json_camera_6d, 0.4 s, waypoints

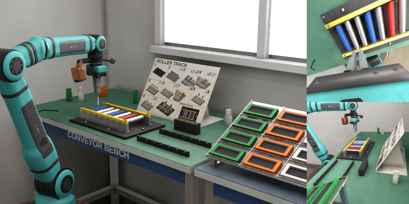R -267 -57 2307, 2 97 25, 62 18 -76, 9. Base. Camera 1508, -1 -97 -25
{"arm": {"position": [-0.267, -0.057, 2.307], "rotation": [0.786, -0.172, 0.594, 0.618, 0.184, -0.764], "gripper": 0.009}, "base": [0.000, 0.000, 0.000]}

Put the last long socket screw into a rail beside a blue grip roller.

{"arm": {"position": [-0.345, -0.055, 2.343], "rotation": [0.569, -0.216, 0.794, 0.822, 0.139, -0.552], "gripper": 0.000}, "base": [0.000, 0.000, 0.000]}
